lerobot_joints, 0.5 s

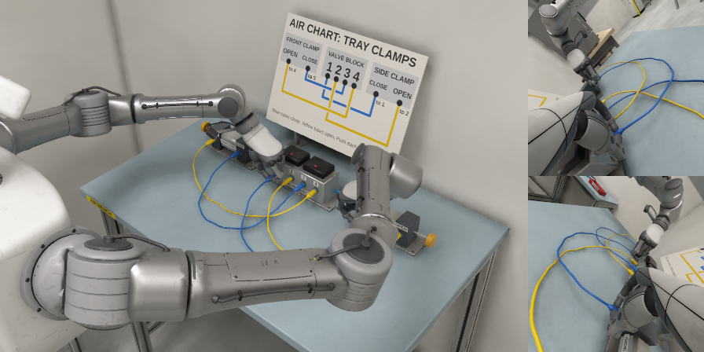R joints 62 46 -59 70 105 -60 -68, 753 -214 48, 17 0 -99, 1 100 0, 0, tips 18 41 122, 19 63 123, 7 49 67, -11 47 60. L joints 64 32 -58 72 91 -58 -52, 751 58 49, 17 0 -99, 0 100 0, 0, tips 18 -41 122, 19 -63 123, 7 -49 67, -11 -47 60. Torso joints 768. Base. Camera -165 -793 1021, 57 55 -61, 67 -74 -3
{"right_j1.pos": 62.4, "right_j2.pos": 45.6, "right_j3.pos": -58.9, "right_j4.pos": 70.0, "right_j5.pos": 104.6, "right_j6.pos": -60.3, "right_j7.pos": -67.7, "right_grip.pos": 0, "right_thumb_x.pos": 18.1, "right_thumb_y.pos": 41.3, "right_thumb_z.pos": 122.3, "right_index_x.pos": 18.8, "right_index_y.pos": 62.5, "right_index_z.pos": 123.0, "right_middle_x.pos": 7.1, "right_middle_y.pos": 48.7, "right_middle_z.pos": 66.8, "right_ring_x.pos": -11.2, "right_ring_y.pos": 47.4, "right_ring_z.pos": 59.7, "left_j1.pos": 64.2, "left_j2.pos": 32.0, "left_j3.pos": -58.1, "left_j4.pos": 71.5, "left_j5.pos": 90.8, "left_j6.pos": -58.3, "left_j7.pos": -52.3, "left_grip.pos": 0, "left_thumb_x.pos": 18.1, "left_thumb_y.pos": -41.5, "left_thumb_z.pos": 122.4, "left_index_x.pos": 18.9, "left_index_y.pos": -62.6, "left_index_z.pos": 123.1, "left_middle_x.pos": 7.0, "left_middle_y.pos": -48.8, "left_middle_z.pos": 66.7, "left_ring_x.pos": -11.1, "left_ring_y.pos": -46.8, "left_ring_z.pos": 59.6, "t1.pos": 767.9, "forward.pos": 0.0, "left.pos": 0.0, "turn_left.pos": 0.0}

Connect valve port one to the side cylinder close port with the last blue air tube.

{"right_j1.pos": 62.5, "right_j2.pos": 45.4, "right_j3.pos": -59.0, "right_j4.pos": 70.0, "right_j5.pos": 104.5, "right_j6.pos": -60.3, "right_j7.pos": -67.5, "right_grip.pos": 0, "right_thumb_x.pos": 19.2, "right_thumb_y.pos": 51.5, "right_thumb_z.pos": 118.0, "right_index_x.pos": 20.5, "right_index_y.pos": 52.9, "right_index_z.pos": 118.3, "right_middle_x.pos": 7.1, "right_middle_y.pos": 48.6, "right_middle_z.pos": 67.1, "right_ring_x.pos": -11.2, "right_ring_y.pos": 47.4, "right_ring_z.pos": 60.3, "left_j1.pos": 64.2, "left_j2.pos": 32.0, "left_j3.pos": -58.0, "left_j4.pos": 71.3, "left_j5.pos": 90.9, "left_j6.pos": -58.3, "left_j7.pos": -52.6, "left_grip.pos": 0, "left_thumb_x.pos": 19.2, "left_thumb_y.pos": -53.1, "left_thumb_z.pos": 117.3, "left_index_x.pos": 21.1, "left_index_y.pos": -51.4, "left_index_z.pos": 117.9, "left_middle_x.pos": 7.0, "left_middle_y.pos": -48.8, "left_middle_z.pos": 67.6, "left_ring_x.pos": -11.1, "left_ring_y.pos": -46.8, "left_ring_z.pos": 59.4, "t1.pos": 767.9, "forward.pos": 0.2, "left.pos": 0.0, "turn_left.pos": 0.0}
